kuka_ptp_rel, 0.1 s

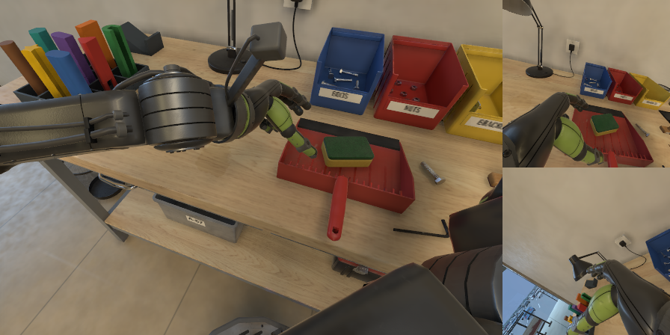R joints 104 68 -40 135 -114 81 -35, 389 -203 416, 66 75 -4, 75 -66 -3, 96, tips 15 -12 123, 21 106 124, 4 106 125, -13 107 122, -28 104 102. L joints 98 7 -84 112 54 -48 116, 333 -237 143, -28 -71 -65, -91 40 -5, 86, tips 15 4 124, 24 -97 126, 6 -98 125, -10 -41 66, -21 -39 59. Torso joints 330. Camera 92 -34 395, 59 -27 -76, -41 -91 0

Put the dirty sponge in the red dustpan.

END
